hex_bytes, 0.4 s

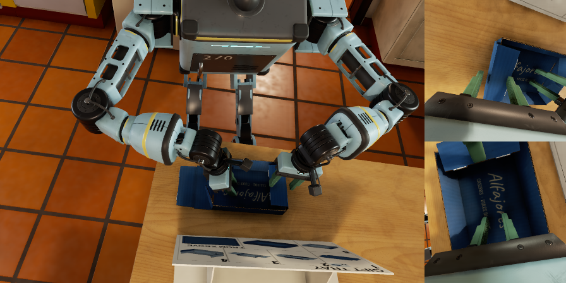R 137 925 486, 43 90 -2, -4 -1 -100, 30. L 274 886 481, -18 98 0, -98 -18 4, 51. Base. Camera 942, 7 82 57, 100 -9 0

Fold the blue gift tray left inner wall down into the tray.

800800800800800800BA28097E98807E68017FC98F800800800
